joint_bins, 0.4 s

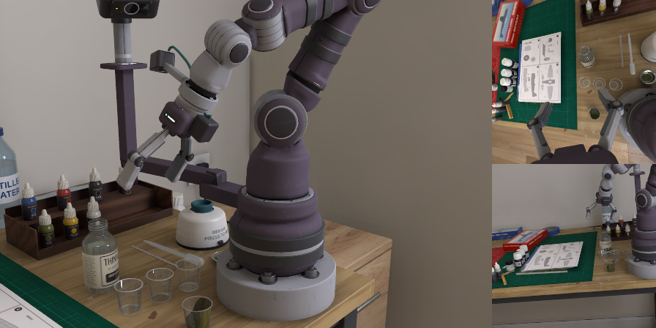R joints 47 -33 44 145 5 42 -108, 167 -65 192, 25 -46 -85, -96 -22 -16, 78. Camera 554 437 379, -72 -64 -26, -67 74 1

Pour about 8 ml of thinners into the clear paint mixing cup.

148 253 129 108 224 64 91 216
